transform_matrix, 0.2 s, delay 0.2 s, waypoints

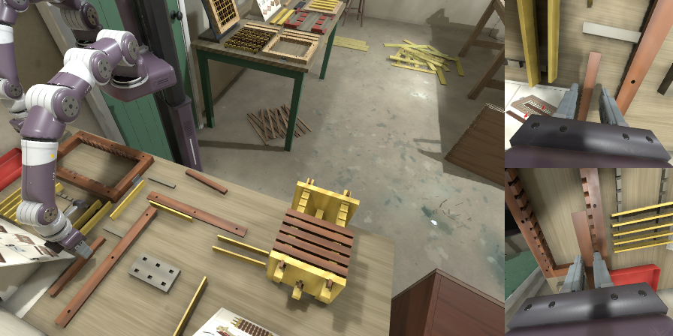R 403 91 165, 0 0 -100, 90 43 1, 20. L 470 524 52, -1 0 -100, -42 91 0, 40. Base. Camera 305 1130 845, -45 -49 -75, -75 66 2
right matrix: -0.428 0.904 0.005 0.403 0.904 0.428 0.002 0.091 0.000 0.005 -1.000 0.165; gripper: 0.020
left matrix: -0.910 -0.415 -0.006 0.470 -0.415 0.910 -0.002 0.524 0.006 0.001 -1.000 0.052; gripper: 0.040
base: 0.000 0.000 0.000

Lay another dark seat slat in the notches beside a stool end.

right matrix: -0.428 0.904 -0.002 0.402 0.904 0.428 0.002 0.091 0.003 -0.001 -1.000 0.165; gripper: 0.000
left matrix: -0.910 -0.415 0.004 0.470 -0.415 0.910 0.003 0.524 -0.004 0.001 -1.000 0.029
base: 0.001 0.000 0.000
